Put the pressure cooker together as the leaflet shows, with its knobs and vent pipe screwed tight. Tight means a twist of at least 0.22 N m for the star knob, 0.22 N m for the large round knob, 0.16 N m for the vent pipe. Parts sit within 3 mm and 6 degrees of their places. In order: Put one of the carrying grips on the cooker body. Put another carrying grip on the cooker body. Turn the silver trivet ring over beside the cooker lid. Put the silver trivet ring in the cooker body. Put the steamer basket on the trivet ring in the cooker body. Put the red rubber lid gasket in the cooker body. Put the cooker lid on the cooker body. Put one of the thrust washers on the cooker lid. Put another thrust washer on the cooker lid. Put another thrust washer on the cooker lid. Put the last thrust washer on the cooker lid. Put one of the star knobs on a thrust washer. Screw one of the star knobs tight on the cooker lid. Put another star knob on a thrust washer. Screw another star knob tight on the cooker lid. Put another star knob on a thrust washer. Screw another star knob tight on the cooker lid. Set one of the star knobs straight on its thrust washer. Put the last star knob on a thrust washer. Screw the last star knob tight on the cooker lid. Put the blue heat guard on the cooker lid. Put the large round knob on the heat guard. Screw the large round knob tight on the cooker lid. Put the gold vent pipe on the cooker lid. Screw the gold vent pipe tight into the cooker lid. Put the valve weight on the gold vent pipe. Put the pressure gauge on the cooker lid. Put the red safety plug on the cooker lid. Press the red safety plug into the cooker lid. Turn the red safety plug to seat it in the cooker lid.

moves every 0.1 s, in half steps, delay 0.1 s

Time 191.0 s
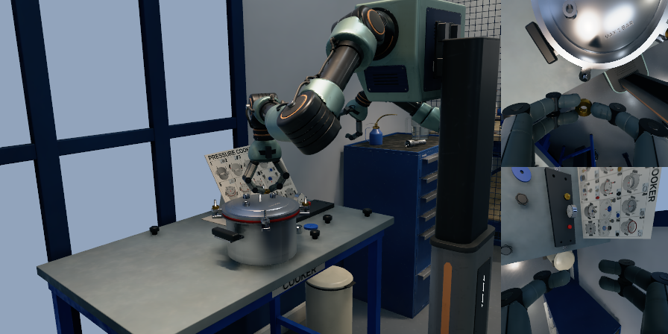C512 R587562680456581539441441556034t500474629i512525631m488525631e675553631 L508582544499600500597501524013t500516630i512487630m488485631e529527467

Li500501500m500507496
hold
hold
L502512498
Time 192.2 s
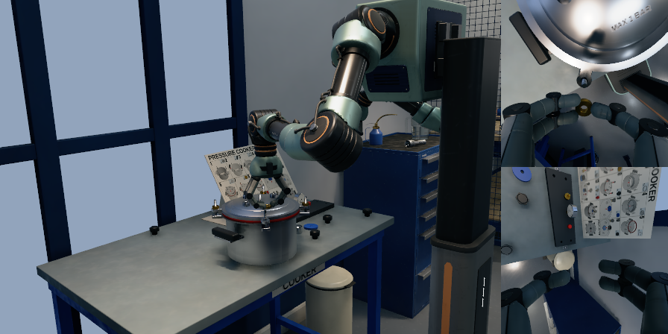C512 R587562680456581539441441556034t500474629i512525631m488525631e675553631 L509592543499600500597501524013t500516630i512487630m488485630e541537470

L502498500
hold
hold
L497500514502500500500
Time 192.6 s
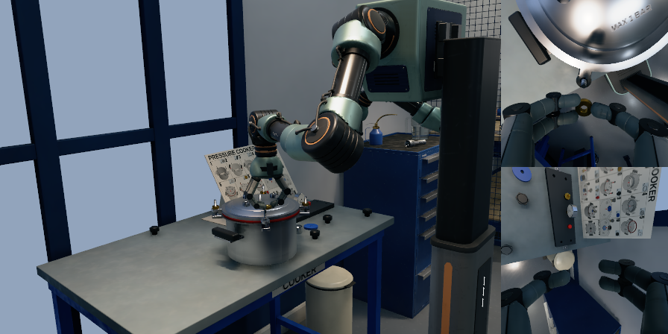C512 R587562680456581539441441556034t500474629i512525631m488525631e675553631 L509593543499600500597501524013t500516630i512487630m488485630e541537470

L492502527
L492506527502500500500
L494510520502500500500
L499510510
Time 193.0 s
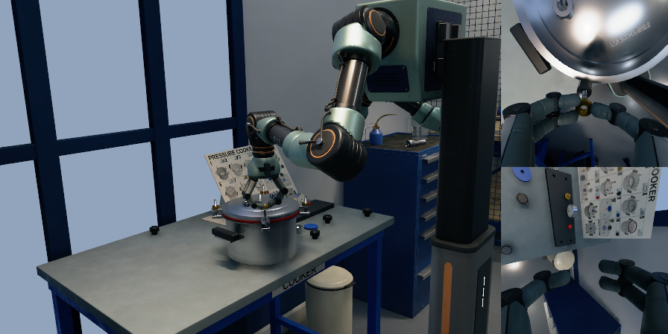C512 R587562680456581539441441556034t500474629i512525631m488525631e675553631 L507594548499600502597500525013t500516630i512487630m488485630e544544477

L502508502
L502508498
L502508496
L502512498
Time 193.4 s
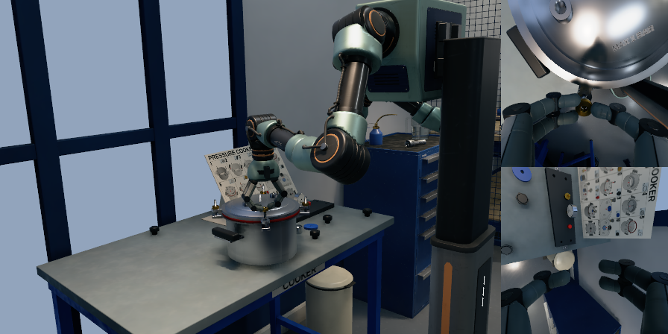C512 R587562680456581539441441556034t500474629i512525631m488525631e675553631 L507596549499600502597500524013t500516630i512487630m488485630e547546479

L504516500
L504518500
L502516498
L500518500
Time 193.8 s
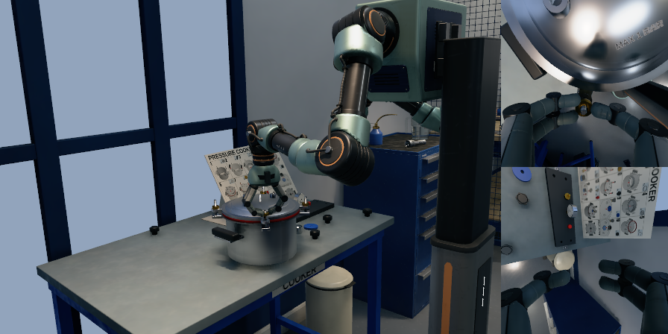C512 R587562680456581539441441556034t500474629i512525631m488525631e675553631 L507600549499600502597500524013t500516630i512487630m488485630e549548480

L500518500
L502510498
hold
hold
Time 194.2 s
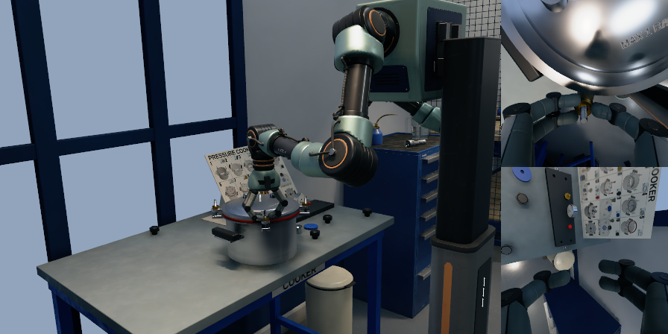C512 R587562680456581539441441556034t500474629i512525631m488525631e675553631 L507603549499600502597500524013t500517630i512487630m488485630e551549482

hold
Lt500498499m500504498
Lt500499500i500501500m500501500
Lt500502500i500498500m500498500
Lt500503500i500497500m500497500
Lt500504500i500495500m500496500
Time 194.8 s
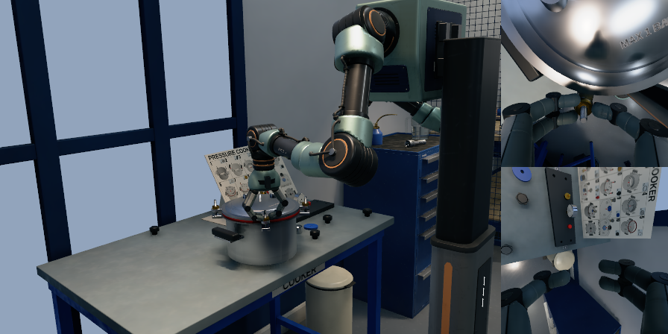C512 R587562680456581539441441556034t500474629i512525631m488525631e675553631 L507603549499600502597500524015t500518630i512486630m488484630e551549481

Lt500504500i500495500m500496500
Lt500502500i500495500
hold
hold
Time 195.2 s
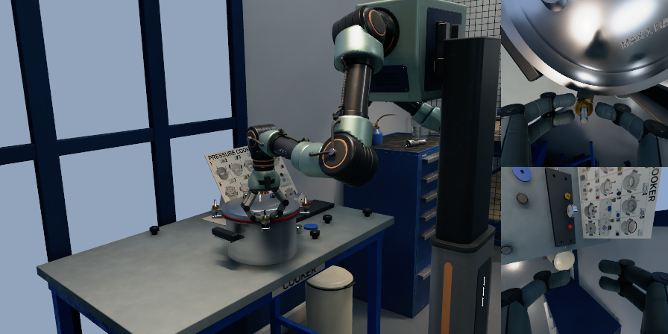C512 R587562680456581539441441556034t500474629i512525631m488525631e675553631 L507603549499600502597500525024t500522630i512481630m488480630e551549481

hold
R506506505500498498500 L502488500
R511520515501494494500 L502472500
R517538530499484484500 L497448508502502502500
R524552542498472474500 L490428521504508504500
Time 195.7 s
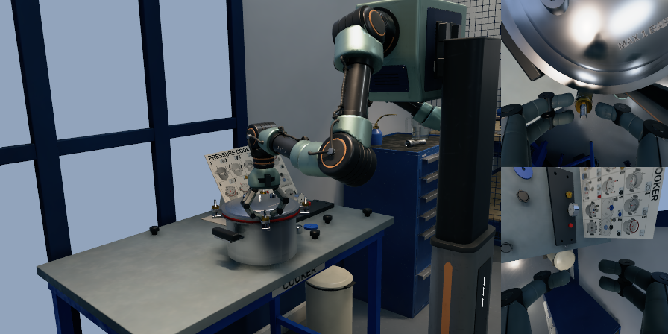C512 R588564681457582538439443554034t500474629i512525631m488525631e677551633 L507600549499600502597500525025t500522630i512480631m488480630e550548481

R526558550497464468500 L485424533507520509500
R528558551495460465500 L482434539511534517500
R524552542495458467500 L483450537514542523500
R523548538493456467500 L483458535514546525500
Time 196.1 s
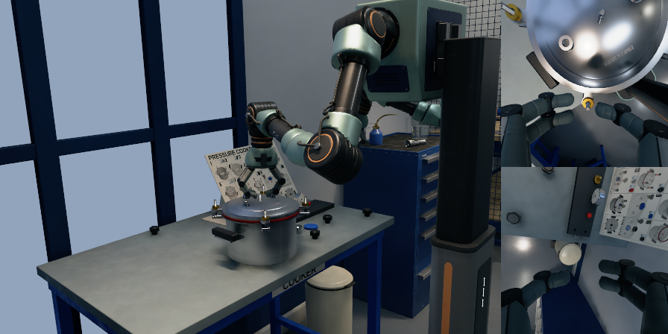C512 R593576691468591527417459538034t500474629i512525631m488525631e678547642 L504586555493599508599506511025t500522630i512480631m488480630e543547482

R523546536491454469500 L483462529512546527500
R523548538491454471500 L485464529511544529500
R522552540488454473500 L485466529509544531500
R524554542486454473500 L483464529507544531500
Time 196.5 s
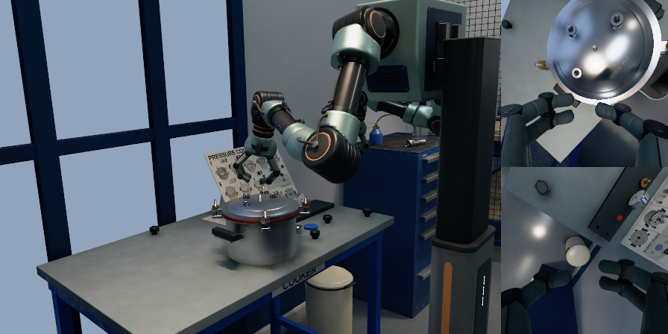C512 R598587700483598513402481510034t500474629i512525631m488525631e670548646 L500578563478595521594526480025t500522630i512480631m488480630e542546480

R524554542488458477500 L483462531505542533500
R526552541489466483500 L483462533505540535500
R523544534493478489500 L483462533503534532500
R518532526497488494500 L483460533501528528500
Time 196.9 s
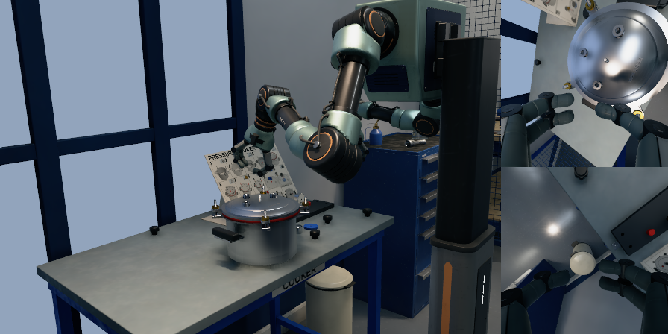C512 R603599709497600500402497481034t500474629i512525631m488525631e659548651 L496570570465587534575548455025t500522630i512480631m488480630e543546480

R513518515 L485462531502520520500
R506506505 L488472523501512510500
L491482513
L496490504
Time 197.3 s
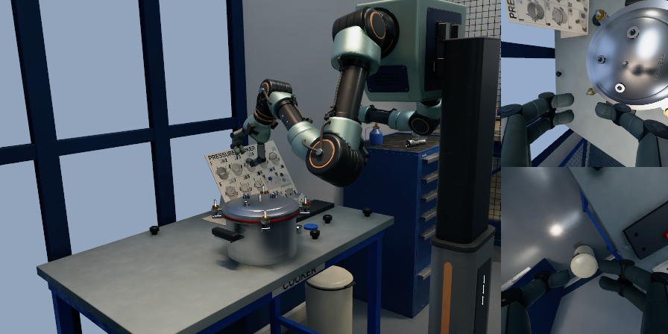C512 R605604713500600498403499476034t500474629i512525631m488525631e657548652 L492563576458581541559558444025t500522630i512480631m488480630e545550487

hold
hold
hold
hold
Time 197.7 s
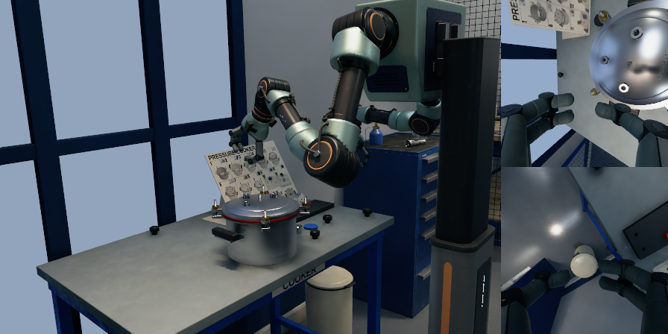C512 R605604713500600498403500476034t500474629i512525631m488525631e657548652 L492562577458581541559558444025t500522630i512480631m488480630e544551489

Rt500500501
Rt500494507i500506506m500506506 L500500498
Rt500481514i500521514m500521514
Rt500465516i500537516m500537516
Rt500462510i500540509m500540509
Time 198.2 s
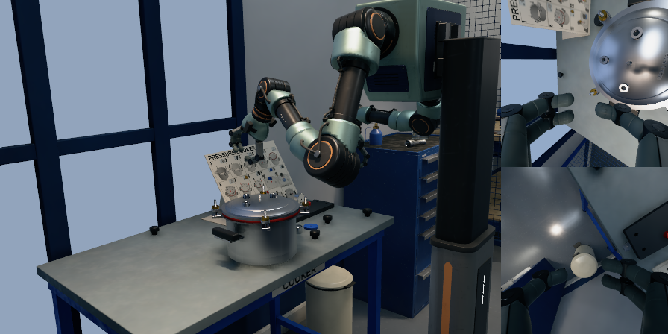C512 R605604713500600498403500476049t500467637i512533638m488533638e657548652 L492562577458581541559558444025t500522630i512480631m488480630e544551489

Rt500475503
Rt500485498i500513498
Rt500493498i500504499m500504499
hold
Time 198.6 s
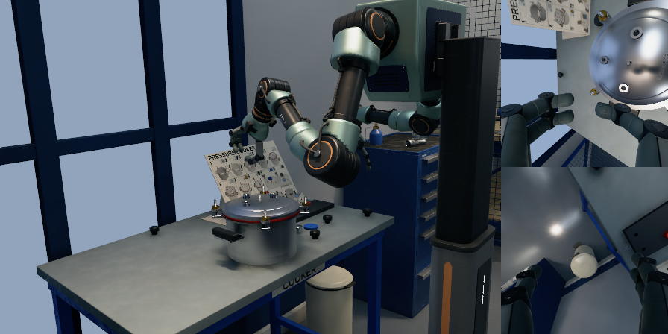C512 R605604713500600498403500476126t500429647i512572647m488573647e657548652 L492562577458581541559558444025t500522630i512480631m488480630e544551489

hold
B495506506
B487516515
B478528525
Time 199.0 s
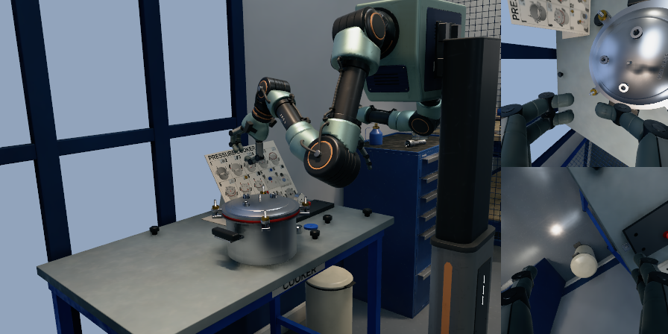C512 R604604712500600498403499475126t500425645i512574647m488574647e656548651 L491562576458581540559558444025t500522630i512480631m488480630e544551488

B470537534
B464543541
B460547545
R502498500 B459549547
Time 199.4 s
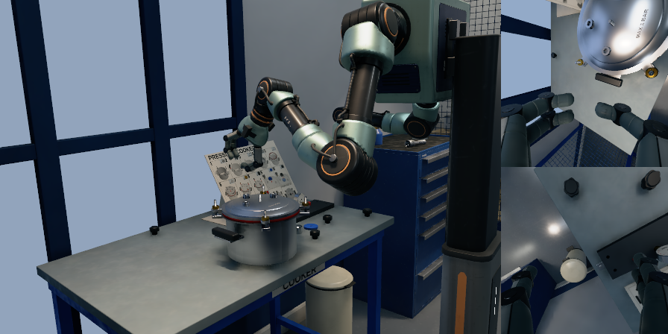C512 R589604691500600498406500467126t500425645i512574647m488574647e647548636 L489562546455581536564558450025t500522630i512480631m488480630e549550461

B462545544
B467540539
B474532531
B482522522
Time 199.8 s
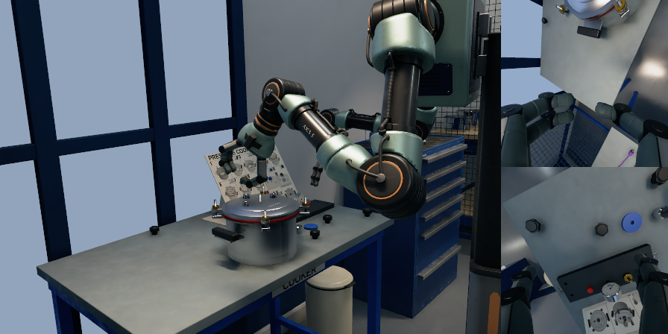C512 R571603661501600499411500455126t500425645i512574647m488574647e635548614 L490562503450581531570558459025t500522630i512480631m488480630e561551430

B491510511
L501496510498500502500
hold
L501498508
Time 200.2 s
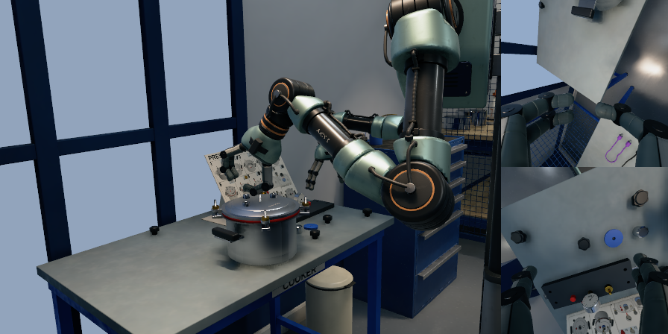C512 R566603651501600499413500451126t500425645i512574647m488574647e631548607 L492562490449581529571559462025t500522630i512480631m488480630e566552421

hold
L503500490
hold
hold
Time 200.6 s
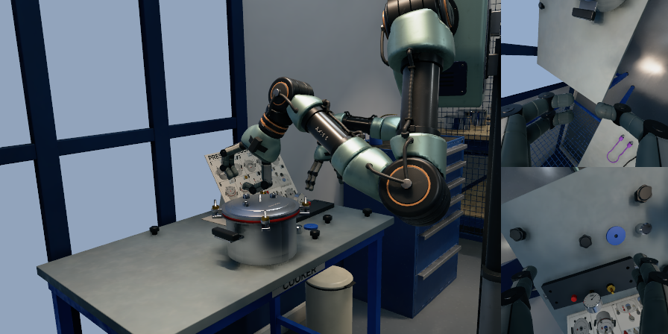C512 R566604653501600498413500451126t500425645i512574647m488574647e632548607 L492562492449581528571558461025t500522630i512480631m488480630e566551421

hold
hold
R500514500t500507500i500493500m500493500
R500528496t500513500i500488500m500488500
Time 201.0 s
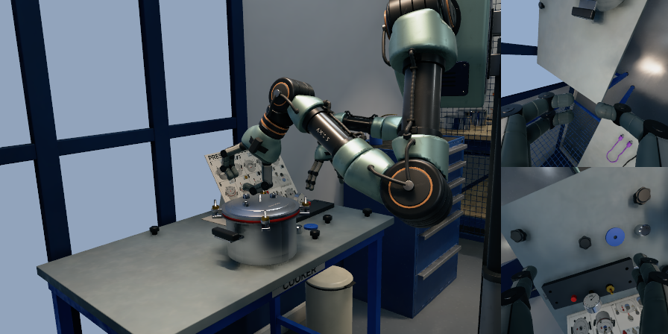C512 R566604652501600498413500451126t500425645i512574647m488574647e631548607 L492562492449581528571559461025t500522630i512480631m488480630e566552421

R499546492t500512500i500489500m500488500
R497560492t500509500i500490500m500489500
R497562492t500507500i500489500m500489500
R496552496502498500500t500505500i500489500m500489500
